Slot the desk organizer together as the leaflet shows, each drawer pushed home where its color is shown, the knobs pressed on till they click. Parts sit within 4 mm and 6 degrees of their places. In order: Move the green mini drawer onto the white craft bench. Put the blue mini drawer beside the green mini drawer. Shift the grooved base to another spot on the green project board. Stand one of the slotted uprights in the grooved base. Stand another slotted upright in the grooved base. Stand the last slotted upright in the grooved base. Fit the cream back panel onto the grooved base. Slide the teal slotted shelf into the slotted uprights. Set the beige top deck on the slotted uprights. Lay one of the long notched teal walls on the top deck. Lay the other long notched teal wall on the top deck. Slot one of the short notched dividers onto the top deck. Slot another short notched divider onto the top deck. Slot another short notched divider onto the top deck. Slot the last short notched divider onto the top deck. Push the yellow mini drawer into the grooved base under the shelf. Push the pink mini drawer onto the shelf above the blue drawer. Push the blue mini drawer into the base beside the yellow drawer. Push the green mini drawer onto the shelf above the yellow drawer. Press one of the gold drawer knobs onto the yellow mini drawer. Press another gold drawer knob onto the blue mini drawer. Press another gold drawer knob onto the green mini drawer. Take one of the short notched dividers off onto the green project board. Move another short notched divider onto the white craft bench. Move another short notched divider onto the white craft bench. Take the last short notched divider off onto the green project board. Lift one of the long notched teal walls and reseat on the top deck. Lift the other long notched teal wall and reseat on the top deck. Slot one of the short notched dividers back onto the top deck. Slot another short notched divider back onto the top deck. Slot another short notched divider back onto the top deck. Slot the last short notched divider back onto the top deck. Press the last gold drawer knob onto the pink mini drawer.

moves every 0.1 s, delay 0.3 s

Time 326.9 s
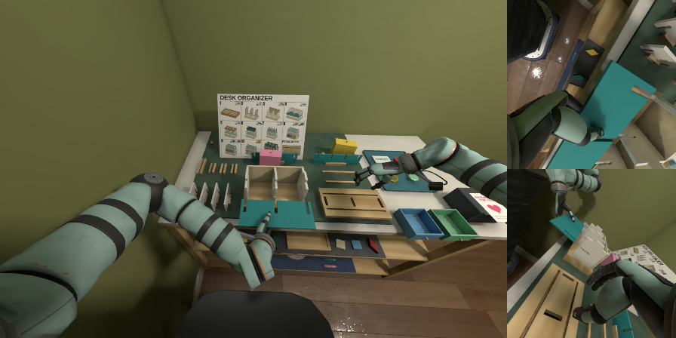C547 R596618337485599501406486531041t512512604i518565606m503566605e623562261 L510630314533505594497400507001t513470604i516457605m504455604e437581306

hold
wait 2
R500498499
hold
hold
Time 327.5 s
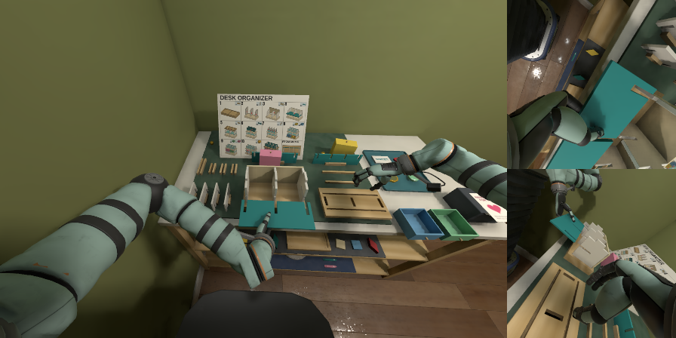C547 R595619337485599501406486531041t512512604i518565606m503566605e623563261 L510631315533505594497400507001t513470604i516457605m504455604e437581306

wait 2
L500499500
L500499502501500500500
L500500503502499500500
L499500504502499500500
L499500505502500501500
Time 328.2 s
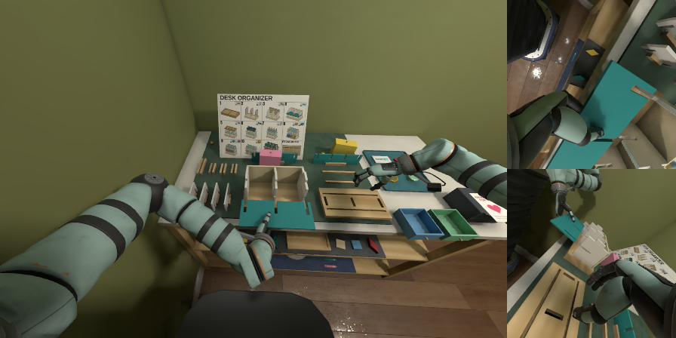C547 R596619337485599501406486531041t512512604i518565606m503566605e623563261 L510631315533505594497400507001t513470604i516457605m504455604e437581306

L499500505502500501500
L500500503
L500499502501499500500
L499499501
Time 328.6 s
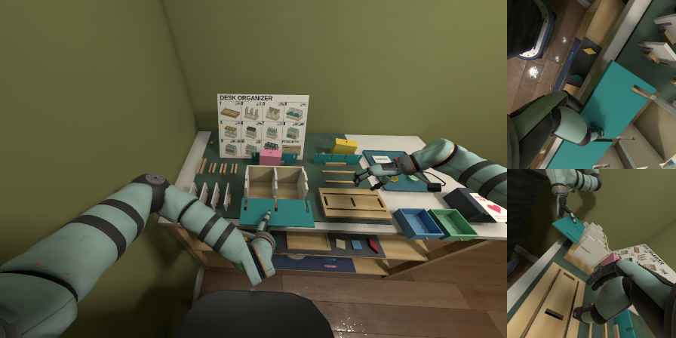C547 R596619337485599501406486531041t512512604i518565606m503566605e623563261 L511631317533503594497400504001t513470604i516457605m504455604e438581306

hold
hold
Lt503483493m499504498
hold
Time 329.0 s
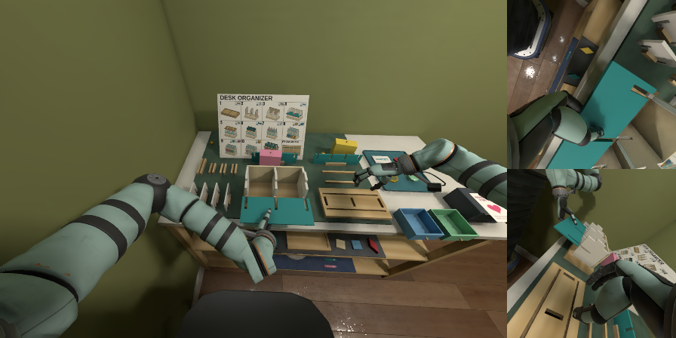C547 R596619337485599501406486531041t512512604i518565606m503566605e623563261 L511632318532502595498400502001t513470604i516457605m504455604e438581306

hold
L499498501
L499498503
L500498504i501512494m500503499
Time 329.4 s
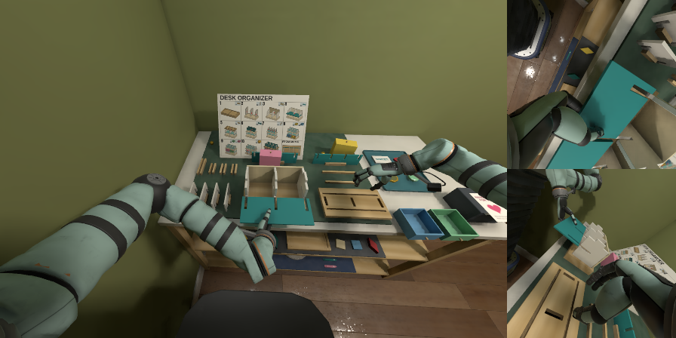C547 R596619337485599501406486531041t512512604i518565606m503566605e623563261 L511632319532502595498400502001t513469604i516456605m503455604e438581306

L500499505
L499498505
L499498505t502483493i498509496
L499498505i498508496m501505497
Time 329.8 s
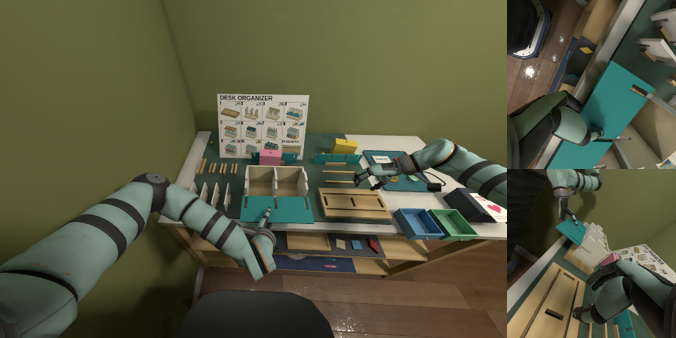C547 R596619337485599501406486531041t512512604i518565606m503566605e623563261 L511632320532502595498400502001t513469604i517456605m503455605e438580306

L499498504
L499498504t502484494i498510496m501506497
L499498504
L499498505
